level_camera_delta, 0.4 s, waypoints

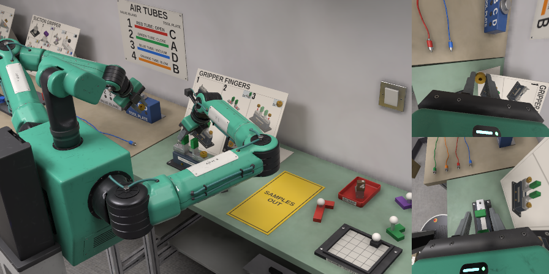R -133 994 1757, -45 79 42, 68 -1 73, 43. L -302 945 1900, 32 81 49, 67 -56 49, 24. Base. Camera 1128, -3 50 87, 100 6 0

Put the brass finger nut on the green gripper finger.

R526455477501505492500 L502500498499499501476 B500500500
